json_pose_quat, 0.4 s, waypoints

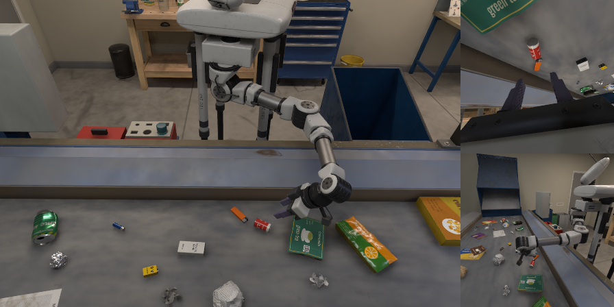R 672 317 980, -14 -60 -79, 97 -23 0, 49. Base. Camera 1294 300 1756, -72 -19 -67, -26 96 1
{"arm": {"position": [0.672, 0.317, 0.980], "rotation": [0.202, 0.741, 0.588, -0.253], "gripper": 0.049}, "base": [0.000, 0.000, 0.000]}

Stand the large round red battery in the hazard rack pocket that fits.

{"arm": {"position": [0.666, 0.283, 0.847], "rotation": [0.201, 0.744, 0.584, -0.254]}}
